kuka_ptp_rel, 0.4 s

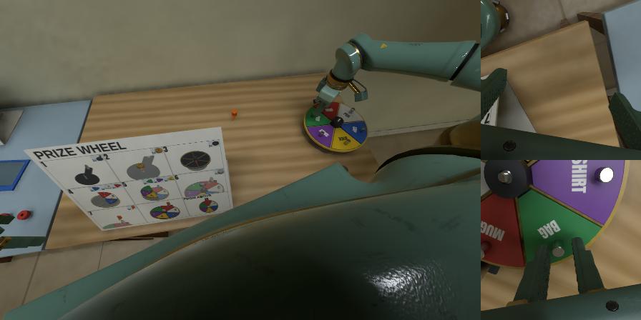R joints 69 81 -84 101 -123 83 -28, 393 -474 91, 0 0 -100, -43 90 0, 25. L joints 15 89 -27 112 108 -88 1, 352 471 126, 0 0 -100, 74 67 0, 110. Torso joints 354. Base. Camera 117 -25 568, 39 -17 -90, -40 -91 0

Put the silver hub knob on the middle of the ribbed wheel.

R: PTP_REL {A1 -3.17, A2 16.65, A3 -3.11, A4 20.13, A5 -0.57, A6 -6.81, A7 -18.16}
R: GRIP(59.1)
L: PTP_REL {A1 0.03, A2 -0.15, A3 0.02, A4 -0.13, A5 -0.01, A6 -0.14, A7 -0.02}
